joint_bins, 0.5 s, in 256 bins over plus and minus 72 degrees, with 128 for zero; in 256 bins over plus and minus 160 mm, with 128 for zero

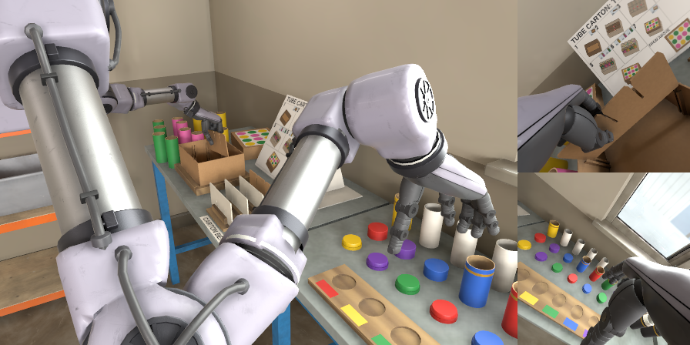R joints -5 48 132 34 -81 30, 439 -380 1076, 0 0 -100, 100 0 0, 96, tips 15 -12 123, 26 105 124, 5 106 125, -16 106 122, -40 102 103. L joints 12 46 67 59 -45 -26, 505 629 905, 8 5 -100, -100 3 -8, 0, tips 15 -36 125, 21 -49 124, 5 -50 123, -12 -44 55, -28 -40 51. Torso joints 558. Base. Camera 36 -684 1374, 41 82 -40, 89 -46 -4

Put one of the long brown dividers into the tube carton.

128 128 128 128 128 128 255 128 128 128 128 128 128 128 128 128 128 128 128 128 128 128 128 127 127 129 129 126 1 127 139 132 129 123 131 128 127 129 128 128 128 128 128 128 128 128 128 128
